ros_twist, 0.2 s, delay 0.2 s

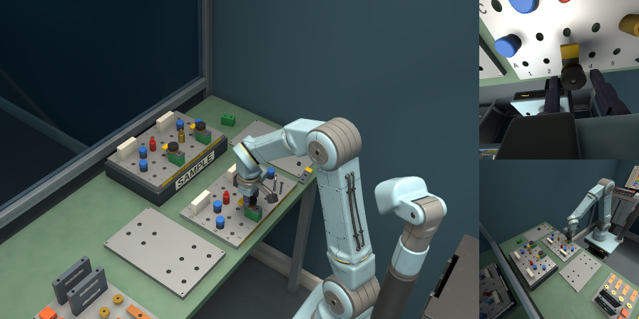R 450 -102 950, 0 0 -100, 7 -100 0, 44. Base. Camera -135 823 2070, 42 -63 -66, -81 -58 4

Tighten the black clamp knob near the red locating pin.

twist: {linear: {x: -0.030, y: -0.025, z: -0.001}, angular: {x: 0.00, y: 0.01, z: 1.91}}
gripper: {position: 0.044}
cmd_vel: {linear: {x: 0.000, y: 0.000}, angular: {z: 0.00}}
